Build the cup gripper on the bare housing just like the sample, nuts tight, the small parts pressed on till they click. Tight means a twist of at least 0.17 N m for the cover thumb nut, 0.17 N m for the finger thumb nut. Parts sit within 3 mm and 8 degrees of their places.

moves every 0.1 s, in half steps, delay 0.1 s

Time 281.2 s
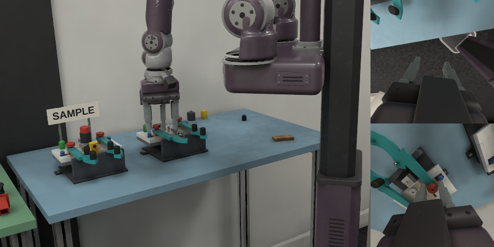C516 R466613623500600500403500476033e492491622 L475594550500600500599500517060e492468543

R503498500500384500500
R503500500501386499500
R503500500503394500500
R503498500500432500500
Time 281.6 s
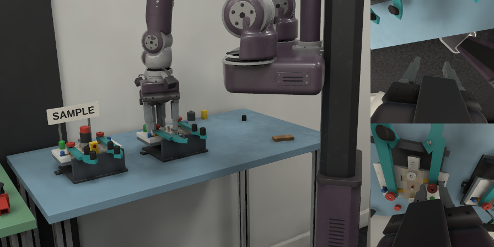C516 R466613623500600500444500417033e492491622 L475594550500600500599500517060e492468543

hold
hold
hold
hold
hold
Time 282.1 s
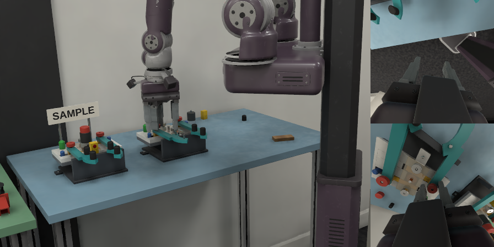C516 R467613623500600500471500404033e492491622 L475594550500600500599500517060e492468543

R501500501
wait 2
R503498500
hold
R503498500501498501467
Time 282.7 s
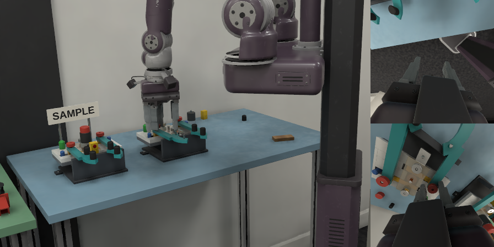C516 R467613624500600500470500404033e492491622 L475594550500600500599500517060e492468543

hold
R503498500500500500500
hold
R503498500500508500500
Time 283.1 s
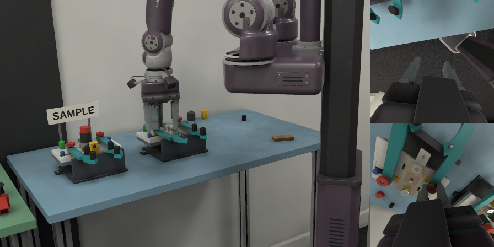C516 R467613624500600500471500404024e492491622 L475594550500600500599500517060e492468543

R501498499500546500500
R501498499499588501500
R501498499499608501500
R501498499499614501500
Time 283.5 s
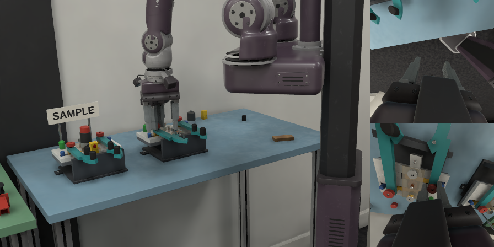C516 R467613624500600500426500432024e492491622 L475594550500600500599500517060e492468543

R501500499499614501500
R501500499499614501500
R503498500499614501500
R503498500497614503500
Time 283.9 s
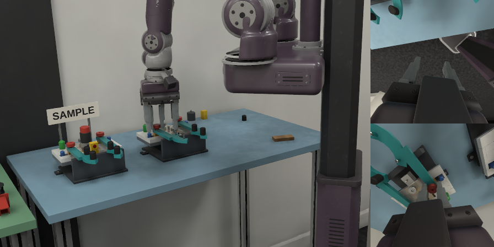C516 R467613623500600501400500509024e492491622 L475594550500600500599500517060e492468543

R503500500497612503500
R503500500497612500500
R503498500497612500500
R501498501499614501500
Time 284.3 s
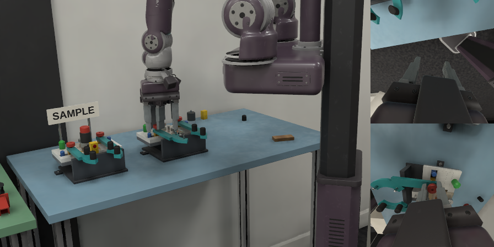C516 R467613623500600500439500579024e492491622 L475594550500600500599500517060e492468543

R503498500499616501500
R501498499497614500500
R501498499497614500500
R500498500499614501500
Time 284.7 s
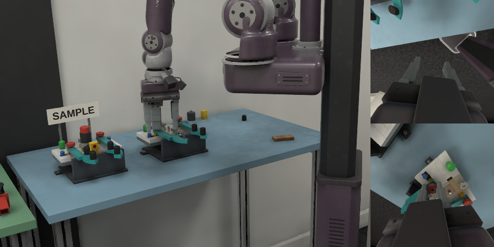C516 R467613624500600500508500600024e492491622 L475594550500600500599500517060e492468543

R501498499499614501500
R501498499499612501500
R501498499499614501500
R501498499499614501500
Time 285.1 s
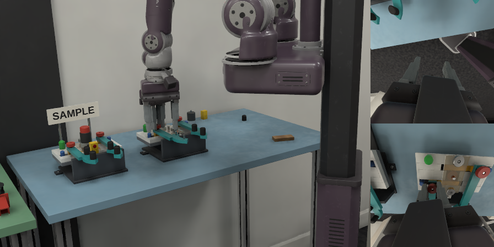C516 R467613624500600500579500561024e492491622 L475594550500600500599500517060e492468543

R501498499499614501500
R503498500499616501500
R503498500499616501500
R501498499499614501500
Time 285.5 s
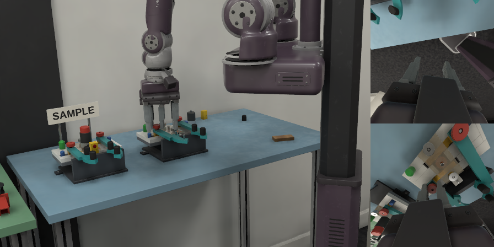C516 R467613624500600500598500482024e492491622 L475594550500600500599500517060e492468543

R500498500499614501500
R501498501499612501500
R503498500499614501500
R503498500499606501500
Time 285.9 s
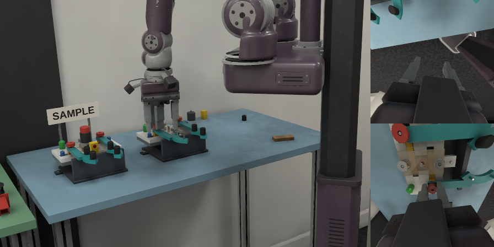C516 R467613624500600500553500415024e493491622 L475594550500600500599500517060e492468543

R503498500500568500500
hold
hold
hold
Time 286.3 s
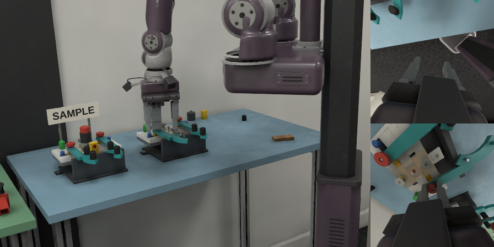C516 R467613623500600500515500401024e493491622 L475594550500600500599500517060e492468543

R503498500500500500515
R503498500500500500509
hold
hold
R500498500501476501500
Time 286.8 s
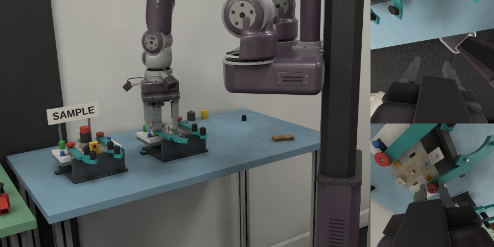C516 R467613624500600500515500401033e493491622 L475594550500600500599500517060e492468543

R500498500501430501500
R503498500500398500500
R503498500500386500500
R501498501500388500500
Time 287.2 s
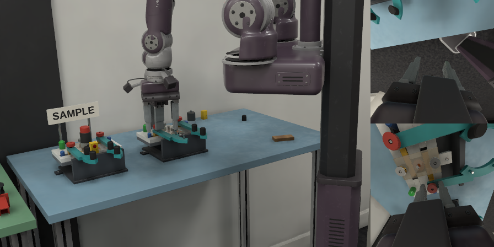C516 R467613624500600500563500422033e493491622 L475594550500600500599500517060e492468543

R501498501501386501500
R503498500503388500500
R501498499501386499500
R501500499501384499500
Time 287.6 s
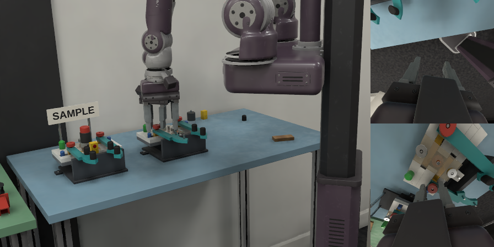C516 R467613624499600500599501483033e493491622 L475594550500600500599500517060e492468543

R503500500500386500500
R503498500501386501500
R503498500503386500500
R503498500501386499500
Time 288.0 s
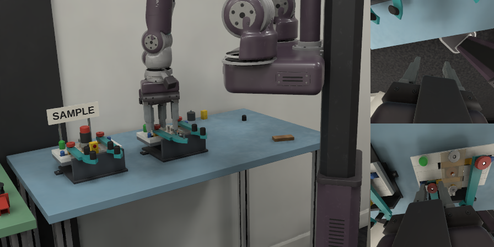C516 R466613624499600500571501571033e493491622 L475594550500600500599500517060e492468543

R503498500501388499500
R501498501501388501500
R501498499501386501500
R503498500501386499500
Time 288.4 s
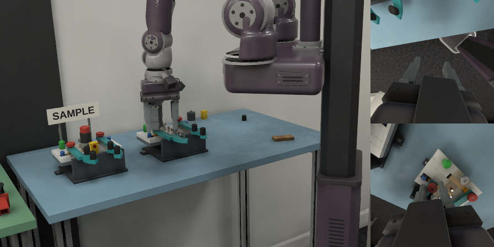C516 R466613624499600500507500600033e493491622 L475594550500600500599500517060e492468543

R503498500501386499500
R501500501503386500500
R500500500503386500500
R501498499501388501500
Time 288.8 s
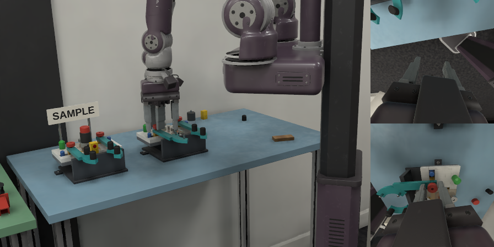C516 R467613624500600500423500564033e493491622 L475594550500600500599500517060e492468543

R501498499501388501500
R503498500503386500500
R503498500501386499500
R501498501501386499500
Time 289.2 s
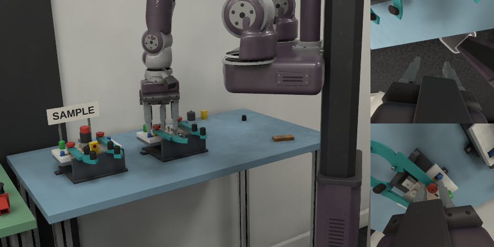C516 R467613623500600500400500497033e493491622 L475594550500600500599500517060e492468543

R501498501501386501500
R503498500501386501500
R503498500500386500500
R501498499500412500500
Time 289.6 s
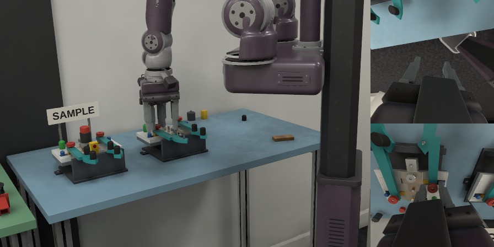C516 R467613624499600500436500424033e493491622 L475594550500600500599500517060e492468543

R500498500501456501500
hold
R503498500500500500500
hold
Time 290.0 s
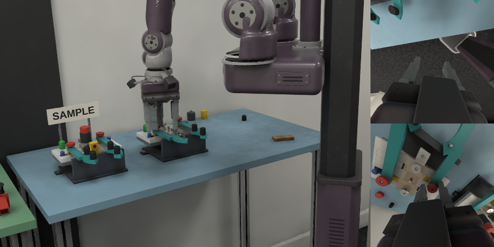C516 R466613624499600500471500404033e493491622 L475594550500600500599500517060e492468543

hold
R503498500500500500467
hold
hold
